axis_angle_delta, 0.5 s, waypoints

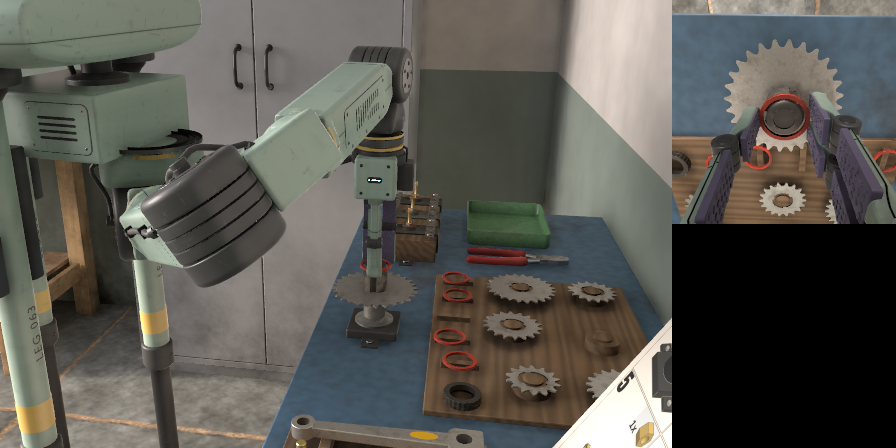R 504 96 103, 0 0 -100, -16 99 0, 40. Base. Camera 733 -738 459, -31 89 -34, 95 32 0

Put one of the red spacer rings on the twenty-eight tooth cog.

position: 0.0 -0.1 -0.1; rotation: 0.59 -0.80 0.04 0.1; gripper: 3.5
base: 0.0 0.0 0.0
